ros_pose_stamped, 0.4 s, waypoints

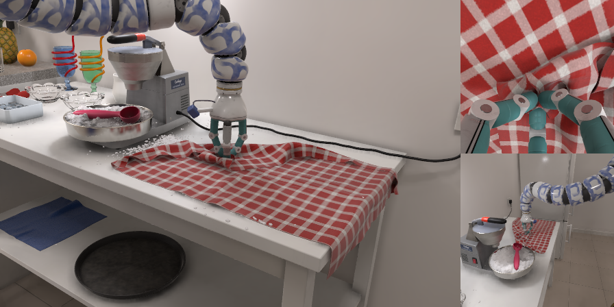R 668 -360 31, 0 0 -100, 86 52 0, 2, tips 0 -8 146, 8 5 147, -7 5 146. Camera -137 -893 406, 78 51 -36, 56 -83 3
pose: {position: {x: 0.6680, y: -0.3597, z: 0.0306}, orientation: {x: 0.492, y: 0.871, z: 0.000, w: 0.001}}
gripper: {position: 0.0017}
thumb: {thumb_x: 0.0000, thumb_y: -0.0082, thumb_z: 0.1464}
index: {index_x: 0.0082, index_y: 0.0050, index_z: 0.1466}
middle: {middle_x: -0.0074, middle_y: 0.0047, middle_z: 0.1457}

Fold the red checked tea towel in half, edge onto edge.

pose: {position: {x: 0.6857, y: -0.3465, z: 0.0833}, orientation: {x: 0.439, y: 0.899, z: 0.001, w: 0.001}}
gripper: {position: 0.0442}
thumb: {thumb_x: 0.0000, thumb_y: 0.0236, thumb_z: 0.1221}
index: {index_x: -0.0296, index_y: -0.0172, index_z: 0.1085}
middle: {middle_x: 0.0284, middle_y: -0.0165, middle_z: 0.1091}
